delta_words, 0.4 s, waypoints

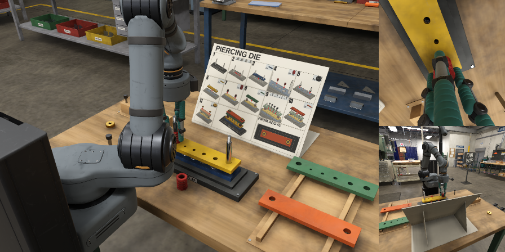R -61 589 899, 0 100 1, -28 1 -96, 31. Base. Camera 686, -2 53 85, 100 3 0

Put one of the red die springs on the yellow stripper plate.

R away 1 open 15 B500500500
